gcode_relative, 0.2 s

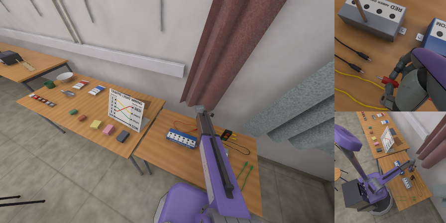R 675 96 79, 52 -41 -75, -82 -2 -57, 0, tips 18 35 104, 19 59 104, 7 34 78, -8 30 70, -17 31 62. Base. Head 23 49. Camera 28 202 926, 61 26 -75, 39 -92 0

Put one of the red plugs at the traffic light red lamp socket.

G91 G1 X-2.9 Y0.5 Z5.2 A0.8 B-6.3 C-4.6 S0.0
